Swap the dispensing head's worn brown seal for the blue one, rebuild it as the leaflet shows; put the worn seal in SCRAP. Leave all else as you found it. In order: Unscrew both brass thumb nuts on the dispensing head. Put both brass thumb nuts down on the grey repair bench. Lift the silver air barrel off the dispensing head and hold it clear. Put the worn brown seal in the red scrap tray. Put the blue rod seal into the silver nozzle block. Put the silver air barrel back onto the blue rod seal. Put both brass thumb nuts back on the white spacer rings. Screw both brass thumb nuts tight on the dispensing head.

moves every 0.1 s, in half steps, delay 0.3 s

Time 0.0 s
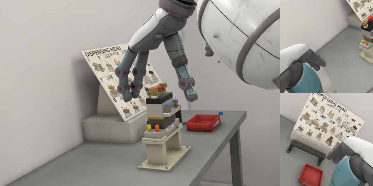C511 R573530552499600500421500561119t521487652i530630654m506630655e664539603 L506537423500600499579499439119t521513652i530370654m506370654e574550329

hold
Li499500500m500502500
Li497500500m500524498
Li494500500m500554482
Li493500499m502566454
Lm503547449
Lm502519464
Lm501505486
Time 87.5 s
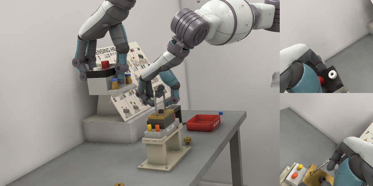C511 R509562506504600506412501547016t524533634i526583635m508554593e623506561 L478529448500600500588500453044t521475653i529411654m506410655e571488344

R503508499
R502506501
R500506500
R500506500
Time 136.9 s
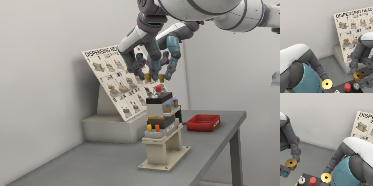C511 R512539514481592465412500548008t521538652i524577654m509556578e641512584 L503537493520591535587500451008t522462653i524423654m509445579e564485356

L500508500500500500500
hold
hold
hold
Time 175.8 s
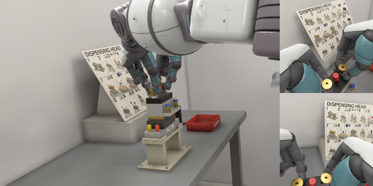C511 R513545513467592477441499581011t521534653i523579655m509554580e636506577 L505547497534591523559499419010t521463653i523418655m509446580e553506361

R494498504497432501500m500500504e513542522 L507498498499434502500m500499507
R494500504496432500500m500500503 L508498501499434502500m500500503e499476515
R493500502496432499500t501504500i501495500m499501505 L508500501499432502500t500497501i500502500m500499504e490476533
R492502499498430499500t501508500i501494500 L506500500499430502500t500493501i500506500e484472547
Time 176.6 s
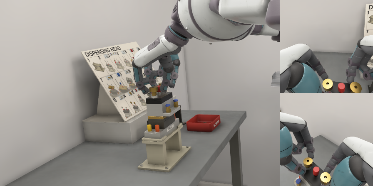C511 R512545514501592461400500497013t522534653i523581655m508554591e639521585 L506547496500591541600499503015t521466653i523416655m509446593e555498361

R504500500500540500500i501493498 L494498498499538502500m500500496
R508498501499562502500t501509498i501493498m500500496 L494498498500562500500t501494499i501507499m500500496e512548440
R508498501499570502500m500500496 L494500500500570500500t501492498i501507498m500500496
R507500498501570503500m500500496e525466518 L493500502500570500500t501493498m500500496
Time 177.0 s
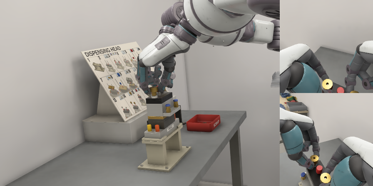C511 R512546514511592462403500474010t522536653i524577654m508555590e634526580 L506547496490591539597500526008t521462653i523421654m509446591e554493367

R507500498502568501500m500500496 L493500502503570499500m500500496
R507500498502566501500 L493500502503568499500i501508498m500500496
R505498498502566501500m500500496 L493498502503566499500
R505498498502566501500 L494498504503564499500m500500496
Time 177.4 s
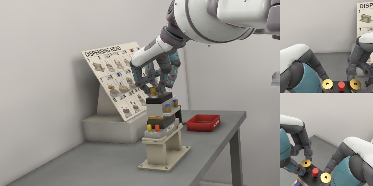C511 R512546514491592461402500521009t521537653i524577654m508555585e642518587 L505547496508592538598499480007t521461653i523421655m509446586e556501358

R506498496502566501500m500501497 L495500507503564499500
R504498495503566499500e462462449 L495500507503566499500
R504498495503568499500 L497500507503568499500t500495499i501507498m500499499e468524550
R503498493503570499500m500500499e449456425 L499500508503570499500t501496499i501506498
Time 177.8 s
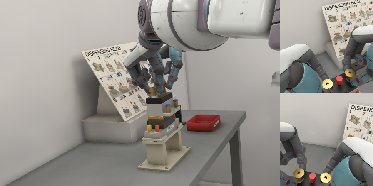C511 R513546514473591469423500564009t522537653i524577654m509555581e640511583 L505547496526592530577499437007t522461653i523421655m509445581e555505357

R502498494503554499500t501504499i501497499e458464435 L500500506501554498500t500498499i500503499
Rt501500500i500501500m500500501 L501500503500526500500t501500500i500500501m500501501
R501498503503488499500t501499500m500500501 L504498500500488500500i500499500
R498498506501454498500t501499500e532510544 L504498495500454500500t501500500i500499500
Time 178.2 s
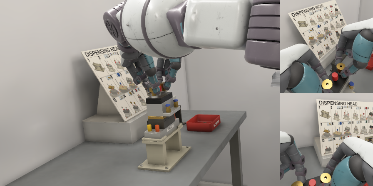C511 R513546513461591484462500593010t521537653i524577654m509556579e631504572 L504547497538591515538500408008t521461653i523421654m509445579e549509367

R499500508501436498500t501499500i500501500 L505500493500434500500t500501500i500499500
R500500506501430498500t500499500e547530563 L505498493500430500500t500502500i500498500
R498502506498430499500t500496500i499504500e541532554 L506500496500432500500t500504500i499495500
R494500504498432499500t500497500e541520545 L504500495499434502500i499496499
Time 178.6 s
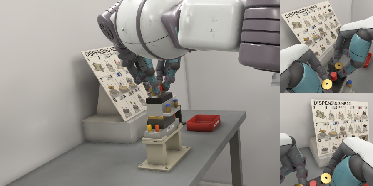C511 R513546513462591484459499591012t521535653i524578654m509556579e632503572 L504547497538591516541499409010t521462653i523420655m509446579e549509366

R494502504498434499500i499503500m500499503 L506502496499434502500t500503500i499498500m500500502
R495500502498434499500i500503500m500499507e518536526 L508500497499434502500t500503500m500501507
R494502504496432500500i500502500m500499508 L507500498499432502500m500500507e503476508
R492500503496432500500t500501500i500499500m500500510 L506500500499432502500t500499501i500501500m500500511e493482523
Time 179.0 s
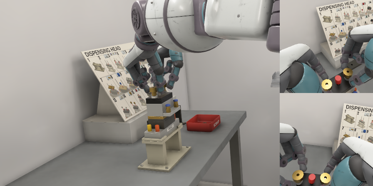C511 R513546514475592469421499561017t521532653i523582654m509556580e641507583 L505547497526591532579498439015t521466653i523415655m509446580e555505357

R490502503498432499500t500505500i500495500 L506500502499432502500t500495501i500505500e486482537
R490500498498430499500t500508500i501492500 L506500502499432502500i501506500
R491500495496430499500t500501500i500499500 L506500502499432502500t500494500i501506500e482460566
R494500498496450500500t500503499i500498499m500500498e461548466 L504498501497450503500t500497499i500503499m500499500
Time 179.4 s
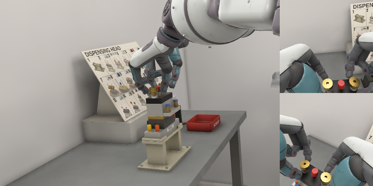C511 R513546514493592461402500517017t521532653i523584654m509554589e642516586 L505547496508591540599499483017t521468653i522415655m509446588e556501357

Rt500507498i500495498m500499496 Lt501494498i501505498m500500498
R502502501500516500500i501494498 L498500499497516501500t501491498i501508498m500501496
R506500500502550501500m500500496 L496498499500548500500t501491498i501509498m500501496
R509500499502568501500t500505499i500497500m500500496 L493498497500566500500m500500496
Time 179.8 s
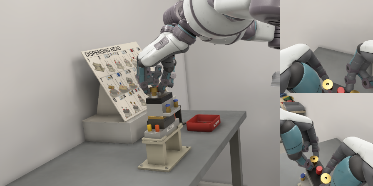C511 R512545514511592462404500473012t522535653i523580654m509555592e634526580 L506547496489591540596499527009t521463654i523420655m509446593e553495367

R508500501499570502500t500506499m500500496 L492500499500572500500m500500496e512548445
R506500500499568502500t501506499i501494499m500500496e519460512 L494500500503570499500m500500496
R505500498500568500500m500500496 L493500502503568499500m500500496
R505500498500568500500t501508499i501492498m500500496 L493500502503568499500
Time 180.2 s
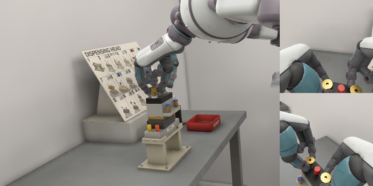C511 R512546514500592460400500500009t521537652i524579654m509554587e639522585 L505547496500592540600500501007t521461653i523421655m509446589e555499361

R505500498502566501500m500500497 L494498504502568501500t501492498m500500496
R506500496502566501500m500501497e474454462 L494500504504566500500
R504500495503568499500t501509498 L494500504503566499500e478524530
R504500495503568499500 L496500505503568499500m500499498
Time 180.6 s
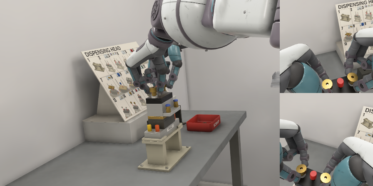C511 R513546514480591464412500547009t521537653i524578654m509554582e642514586 L505547496520592534588499453007t521461653i523421655m509446584e556505356

R502500494503570499500 L497500507501570498500
R502500494503568499500e447472426 L499500508501566498500
R501500496503544499500 L500500506501544498500m500499499
R501500498503518497500
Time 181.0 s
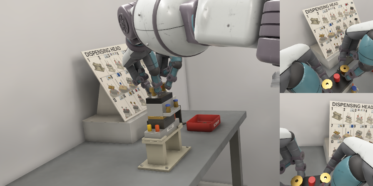C511 R513546513465591477444500583009t521537653i523578654m509555579e636506578 L504547497534592522556499417007t521461653i523421655m509446580e552509362

hold
L502500501500500500500
hold
R500500500
